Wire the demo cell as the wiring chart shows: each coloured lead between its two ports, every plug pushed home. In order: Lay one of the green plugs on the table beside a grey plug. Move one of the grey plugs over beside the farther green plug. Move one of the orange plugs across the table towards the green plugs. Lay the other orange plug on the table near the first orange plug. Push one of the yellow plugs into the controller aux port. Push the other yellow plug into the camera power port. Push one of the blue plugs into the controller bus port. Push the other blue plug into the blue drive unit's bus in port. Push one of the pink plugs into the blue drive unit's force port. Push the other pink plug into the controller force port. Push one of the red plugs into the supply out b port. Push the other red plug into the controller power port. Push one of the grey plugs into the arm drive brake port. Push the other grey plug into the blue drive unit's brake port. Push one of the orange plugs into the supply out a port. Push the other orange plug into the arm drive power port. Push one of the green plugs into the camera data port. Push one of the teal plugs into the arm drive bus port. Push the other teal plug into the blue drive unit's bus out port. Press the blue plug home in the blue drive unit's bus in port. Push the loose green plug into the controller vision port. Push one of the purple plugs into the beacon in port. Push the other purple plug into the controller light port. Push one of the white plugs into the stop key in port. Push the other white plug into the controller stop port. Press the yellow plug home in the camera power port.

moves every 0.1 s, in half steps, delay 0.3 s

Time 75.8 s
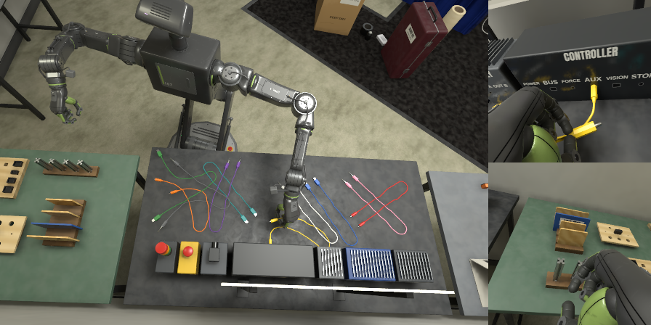C566 R339757410535593487465500406004t517533606i518561608m506544574r490540566l479539559e322740510 L551796316465593485459499591000t517462606i519447607m506455563r490458557l478458551e571729416

L407492499500446500500t502490495
L400494498500442500500e453522420
L399498500502442501500e437520408
L399500500503442500500
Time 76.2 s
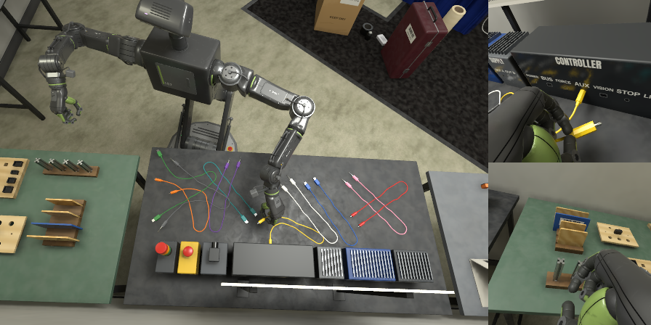C566 R339757410535593487465500406004t517533606i518561608m506544574r490540566l479539559e322740510 L536793315472593475433500574000t517462606i519447607m506455563r490457556l478458551e570730412

L400504498503442500500
L402510495503442500500
L408516492503446500500
L422520490503452500500
